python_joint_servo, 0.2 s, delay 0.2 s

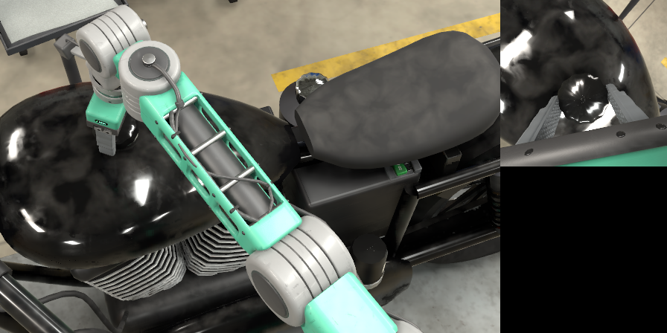R joints -21 70 -6 19 -1 83 -34, 744 261 1081, 24 9 -97, 81 -57 14, 70. Torso joints 570. Camera -17 276 2087, 52 -16 -84, -32 -95 -2
arm.servo_j([-0.362, 1.213, -0.100, 0.326, -0.013, 1.447, -0.597])
arm.gripper.move(0.070)
torso.move(0.570)

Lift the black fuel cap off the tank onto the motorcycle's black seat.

arm.servo_j([-0.366, 1.233, -0.128, 0.318, 0.015, 1.462, -0.812])
arm.gripper.move(0.062)
